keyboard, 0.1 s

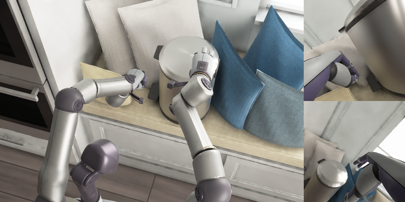R 148 1261 893, 8 94 34, 20 -35 91, 106, tips 16 -12 136, 28 115 137, 6 116 138, -18 116 134. L -60 1626 1082, 20 94 29, -31 34 -89, 0, tips 16 -49 136, 23 -56 138, 6 -54 137, -12 -56 134. Camera 2486, -1 85 52, 100 1 0

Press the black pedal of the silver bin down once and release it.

L> d5 f10 w7
